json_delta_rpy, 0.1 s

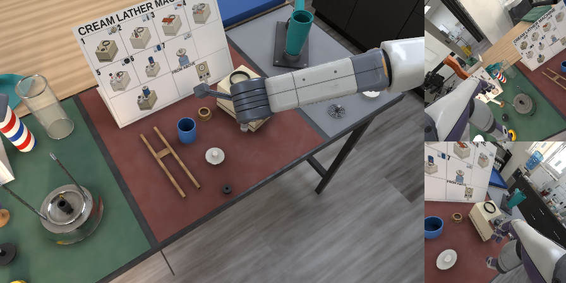R 581 -248 156, 0 0 -100, 65 -76 0, 38, tips 15 21 125, 24 73 125, 6 73 126, -10 40 66, -22 39 59. L 564 233 409, 0 0 -100, -100 0 0, 96, tips 15 12 123, 21 -106 124, 4 -106 125, -13 -107 122, -28 -104 102. Camera 227 82 794, 45 -29 -84, -54 -84 0

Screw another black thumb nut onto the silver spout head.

{"right": {"position": {"x": -6.2, "y": 7.7, "z": -3.5}, "rotation": {"roll": -0.2, "pitch": -0.5, "yaw": 3.8}}}
